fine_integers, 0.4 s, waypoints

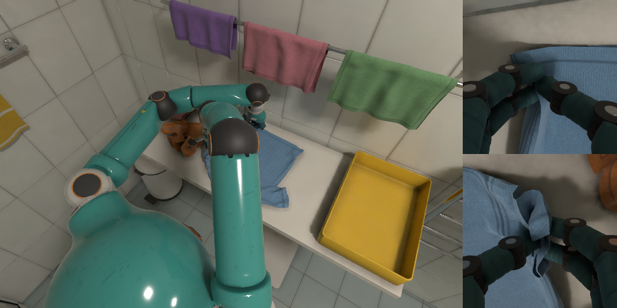R 471 165 913, 12 16 -98, 38 90 20, 0, tips 0 -8 143, 12 8 145, -12 7 144. L 672 115 904, 30 18 -94, -7 -98 -21, 0, tips 0 5 144, 12 -5 145, -12 -7 146. Base. Camera 35 -254 1667, 48 37 -79, 58 -81 -2
47074,16460,91338,6154,29791,2797,0,0,-777,14284,1152,827,14538,-1151,681,14416,67238,11545,90431,-29079,1482,-4327,0,0,511,14355,1151,-492,14536,-1152,-732,14587,0,0,0

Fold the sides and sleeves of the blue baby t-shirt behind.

46903,13889,92276,4199,30068,3523,0,0,-93,13976,1152,175,14288,-1152,218,14223,67115,9725,90941,-28392,1618,-4120,0,0,359,14302,1152,-422,14512,-1151,-450,14481,3,7,-1
